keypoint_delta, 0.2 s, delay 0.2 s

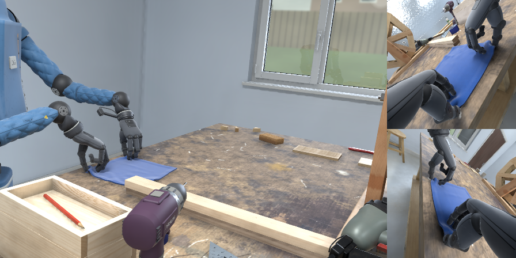R -314 435 1209, 1 100 0, 95 -1 33, 22, tips 16 27 124, 25 65 125, 6 65 124, -13 40 67. L -221 436 1378, 1 100 -1, -62 1 79, 24, tips 17 -26 124, 25 -66 125, 6 -66 124, -13 -40 67. Camera 453, 2 22 97, 100 -7 0

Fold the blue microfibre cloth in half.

R505504501511500503483501493t500508500i499491500m500492500r500500499 L503505495506499494493500511t500494500i500506500m500506501r500500500
